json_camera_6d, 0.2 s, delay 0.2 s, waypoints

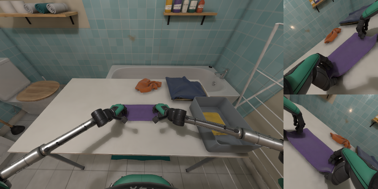R 93 135 640, -17 60 79, -26 -80 55, 36, tips 15 22 124, 21 72 126, 4 73 126, -13 74 123, -29 75 111. L -118 138 636, 14 60 79, -22 79 -57, 36, tips 15 -21 124, 22 -71 126, 4 -73 127, -13 -75 123, -29 -75 110. Base. Head 0 41. Camera 574, 0 -71 -70
{"right": {"position": [0.093, 0.135, 0.640], "rotation": [-0.952, 0.109, -0.286, -0.256, -0.796, 0.549], "gripper": 0.036, "thumb": [0.015, 0.022, 0.124], "index": [0.021, 0.072, 0.126], "middle": [0.004, 0.073, 0.126], "ring": [-0.013, 0.074, 0.123], "little": [-0.029, 0.075, 0.111]}, "left": {"position": [-0.118, 0.138, 0.636], "rotation": [0.967, 0.091, -0.239, -0.216, 0.792, -0.571], "gripper": 0.036, "thumb": [0.015, -0.021, 0.124], "index": [0.022, -0.071, 0.126], "middle": [0.004, -0.073, 0.127], "ring": [-0.013, -0.075, 0.123], "little": [-0.029, -0.075, 0.110]}, "base": [0.000, 0.000, 0.000], "head": [-0.001, 0.721]}

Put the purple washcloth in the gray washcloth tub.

{"right": {"position": [0.094, 0.138, 0.636], "rotation": [-0.952, 0.109, -0.287, -0.256, -0.795, 0.550], "gripper": 0.049, "thumb": [0.015, 0.015, 0.124], "index": [0.021, 0.078, 0.125], "middle": [0.004, 0.078, 0.125], "ring": [-0.013, 0.078, 0.122], "little": [-0.028, 0.081, 0.109]}, "left": {"position": [-0.119, 0.140, 0.632], "rotation": [0.967, 0.091, -0.239, -0.216, 0.792, -0.571], "gripper": 0.048, "thumb": [0.015, -0.015, 0.124], "index": [0.021, -0.078, 0.125], "middle": [0.004, -0.078, 0.126], "ring": [-0.013, -0.078, 0.122], "little": [-0.028, -0.081, 0.109]}, "base": [0.000, 0.000, 0.000], "head": [-0.002, 0.722]}
